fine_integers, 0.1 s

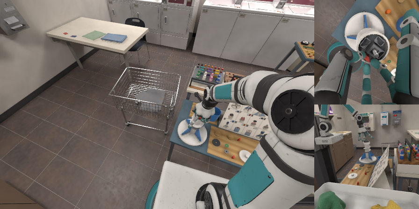R 490 66 987, 15 -2 -99, -28 -96 -2, 20, tips 0 -17 146, 102 -33 139, 11 14 147, -11 15 147, -93 -30 143. Base. Camera 14 209 1644, 59 17 -79, 28 -96 0
49014,6641,98732,-31015,4434,-2310,1963,0,-1737,14629,10189,-3324,13857,1085,1370,14673,-1068,1522,14650,-9317,-3008,14263,0,0,0

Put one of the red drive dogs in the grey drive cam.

48756,6192,100295,-31053,4162,-2301,2597,0,-2086,14629,10639,-3474,13456,1284,1718,14675,-1248,1787,14639,-10267,-3358,13663,0,1,4
